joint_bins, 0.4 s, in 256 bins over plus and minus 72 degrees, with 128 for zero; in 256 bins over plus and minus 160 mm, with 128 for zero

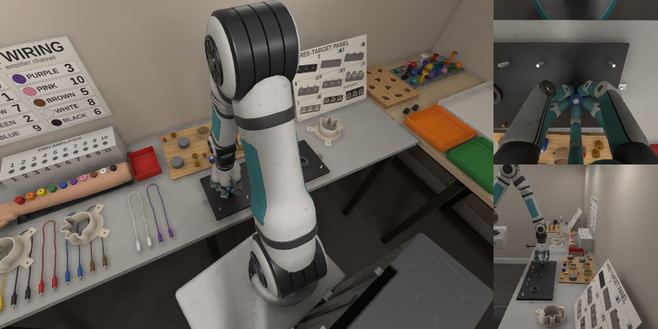R joints 13 23 135 1 22 -38, 411 -80 41, 0 0 -100, 91 41 0, 22, tips 0 -19 147, 19 -6 146, 11 15 147, -11 15 147, -18 -6 147. Torso joints 679. Base. Head -37 54. Camera 0 142 816, 47 -36 -80, -60 -80 0

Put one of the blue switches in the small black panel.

128 128 128 128 128 128 55 128 122 128 133 126 128 132 133 128 124 133 128 122 126 128 128 128 128 128 128 128
